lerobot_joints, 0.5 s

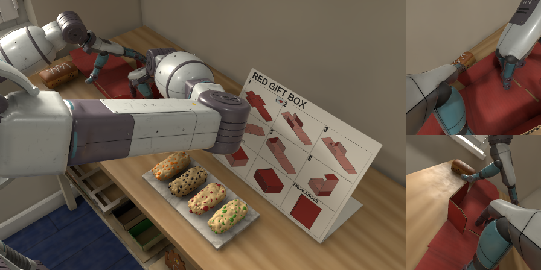R joints 74 22 -92 85 79 -41 -17, 637 140 20, 1 1 -100, 22 97 1, 76, tips 22 -10 152, 22 119 155, 8 54 93. L joints 24 38 -17 105 36 -72 11, 655 300 49, -2 0 -100, -98 22 2, 119, tips 21 45 129, 38 -177 119, 6 -190 126. Torso joints 565. Base. Camera -119 -759 938, 56 46 -68, 64 -77 0
{"right_j1.pos": 74.4, "right_j2.pos": 22.0, "right_j3.pos": -92.1, "right_j4.pos": 85.2, "right_j5.pos": 79.3, "right_j6.pos": -41.0, "right_j7.pos": -16.7, "right_grip.pos": 64, "right_thumb_x.pos": 21.6, "right_thumb_y.pos": -9.7, "right_thumb_z.pos": 151.5, "right_index_x.pos": 21.8, "right_index_y.pos": 119.4, "right_index_z.pos": 155.2, "right_middle_x.pos": 8.2, "right_middle_y.pos": 54.0, "right_middle_z.pos": 93.2, "left_j1.pos": 24.3, "left_j2.pos": 37.7, "left_j3.pos": -17.1, "left_j4.pos": 104.9, "left_j5.pos": 35.9, "left_j6.pos": -72.0, "left_j7.pos": 11.0, "left_grip.pos": 100, "left_thumb_x.pos": 21.1, "left_thumb_y.pos": 45.3, "left_thumb_z.pos": 129.2, "left_index_x.pos": 37.8, "left_index_y.pos": -177.4, "left_index_z.pos": 119.1, "left_middle_x.pos": 6.2, "left_middle_y.pos": -189.7, "left_middle_z.pos": 125.6, "t1.pos": 564.9, "forward.pos": 0.0, "left.pos": 0.0, "turn_left.pos": 0.0}

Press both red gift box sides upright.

{"right_j1.pos": 74.5, "right_j2.pos": 21.8, "right_j3.pos": -92.4, "right_j4.pos": 84.8, "right_j5.pos": 79.3, "right_j6.pos": -41.4, "right_j7.pos": -16.7, "right_grip.pos": 52, "right_thumb_x.pos": 23.9, "right_thumb_y.pos": -8.6, "right_thumb_z.pos": 151.4, "right_index_x.pos": 22.9, "right_index_y.pos": 112.3, "right_index_z.pos": 156.4, "right_middle_x.pos": 8.2, "right_middle_y.pos": 54.0, "right_middle_z.pos": 93.4, "left_j1.pos": 25.8, "left_j2.pos": 36.6, "left_j3.pos": -17.7, "left_j4.pos": 103.0, "left_j5.pos": 35.1, "left_j6.pos": -70.6, "left_j7.pos": 10.3, "left_grip.pos": 100, "left_thumb_x.pos": 21.4, "left_thumb_y.pos": 45.3, "left_thumb_z.pos": 129.3, "left_index_x.pos": 32.9, "left_index_y.pos": -170.0, "left_index_z.pos": 125.7, "left_middle_x.pos": 6.2, "left_middle_y.pos": -169.6, "left_middle_z.pos": 139.6, "t1.pos": 564.1, "forward.pos": 0.0, "left.pos": -0.1, "turn_left.pos": 0.0}
